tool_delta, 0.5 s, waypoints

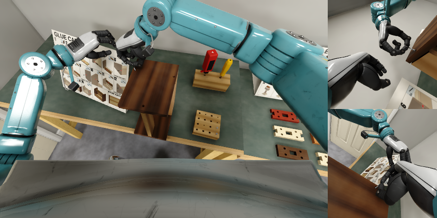R -108 371 371, 0 100 -1, -93 1 37, 0, tips 18 37 106, 19 53 107, 7 44 68. L -194 353 437, 42 65 63, -62 72 -32, 21, tips 15 -29 124, 21 -64 126, 4 -65 125. Base. Head 0 62. Camera 1478, 0 88 47, 100 0 0

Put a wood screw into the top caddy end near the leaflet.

R500500505t500501499i501498499m500500500 L500500500500500500501t500501500i500500500m500500500 B500500500
